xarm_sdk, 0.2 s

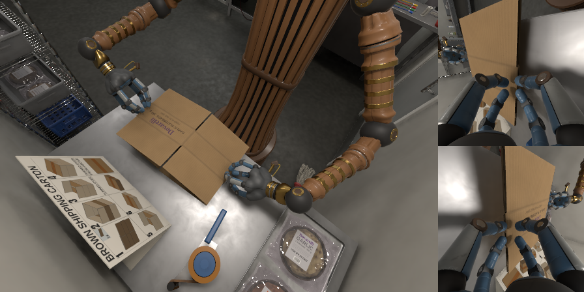R 608 -323 968, 3 79 -61, 72 40 56, 32, tips 0 -26 179, 26 0 179, 0 26 179, -27 -1 179. L 624 164 932, -2 -81 -58, -70 43 -57, 25, tips 0 25 178, 20 0 176, 0 -20 176, -24 4 177. Base. Camera 904 208 1700, -41 -18 -89, -56 82 9
right.set_servo_cartesian([608.0, -323.1, 967.9, 137.4, -34.1, 146.5])
right.set_gripper_position(138)
right.move_thumb(0.0, -25.6, 179.2)
right.move_index(25.9, -0.1, 179.0)
right.move_middle(0.0, 25.7, 178.8)
right.move_ring(-27.3, -0.8, 179.1)
left.set_servo_cartesian([623.8, 164.1, 931.9, -135.3, -35.2, -151.5])
left.set_gripper_position(110)
left.move_thumb(0.0, 25.1, 177.6)
left.move_index(19.8, 0.0, 175.9)
left.move_middle(0.0, -19.8, 175.9)
left.move_ring(-24.3, 3.9, 177.5)
base.move(0.0, 0.0, 0.0)

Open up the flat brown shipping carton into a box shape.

right.set_servo_cartesian([606.9, -311.2, 981.9, 124.3, -39.5, 154.9])
right.set_gripper_position(129)
right.move_thumb(0.0, -23.5, 178.5)
right.move_index(25.5, -0.1, 179.2)
right.move_middle(0.0, 25.7, 179.2)
right.move_ring(-24.3, 3.2, 178.1)
left.set_servo_cartesian([622.2, 151.7, 959.7, -123.2, -40.0, -158.9])
left.set_gripper_position(60)
left.move_thumb(0.0, 18.1, 174.6)
left.move_index(13.8, 0.0, 172.9)
left.move_middle(0.0, -13.8, 172.9)
left.move_ring(-14.3, -0.1, 172.5)
